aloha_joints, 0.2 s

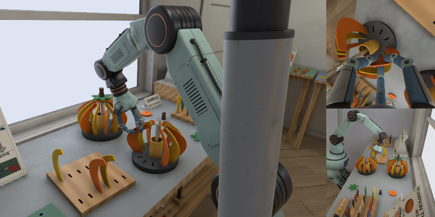R joints 13 29 86 -16 75 -6, 439 -178 131, -34 -23 -91, 94 -5 -34, 20, tips 0 -19 147, 15 9 147, -16 9 147. Torso joints 260. Base. Camera -90 413 564, 53 -75 -40, -80 -60 8
[0.224, 0.506, 1.497, -0.279, 1.301, -0.098, 0.14, 0.000, -0.019, 0.147, 0.015, 0.009, 0.147, -0.016, 0.009, 0.147, 0.260, 0.000, 0.000, 0.000]

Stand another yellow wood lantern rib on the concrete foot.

[0.217, 0.502, 1.469, -0.276, 1.333, -0.101, 0.14, 0.000, -0.018, 0.147, 0.016, 0.009, 0.147, -0.015, 0.009, 0.147, 0.260, 0.000, 0.000, 0.000]
